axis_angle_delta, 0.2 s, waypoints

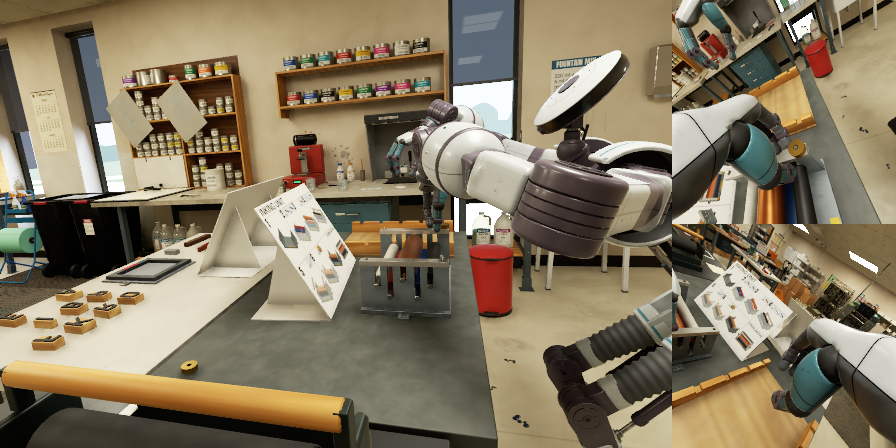R 649 -168 257, 21 14 -97, 81 53 25, 36, tips 21 30 153, 30 86 154, 6 86 154. L 538 112 138, -1 -1 -100, -21 98 0, 27, tips 21 -34 153, 34 -82 154, 9 -81 154. Base. Camera 495 1222 401, 28 -93 -22, -96 -27 -8

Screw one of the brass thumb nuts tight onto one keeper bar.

right position: -0.2 0.0 0.1; rotation: 0.12 -0.99 0.01 0.1; gripper: 3.6; thumb: 0.0 0.0 0.0
left position: -4.3 -0.4 0.1; rotation: 0.32 -0.94 -0.08 0.4; gripper: 2.6; thumb: -0.1 -0.1 0.0; index: 0.0 0.0 0.0; middle: 0.0 0.0 0.0
base: 0.0 0.0 0.0
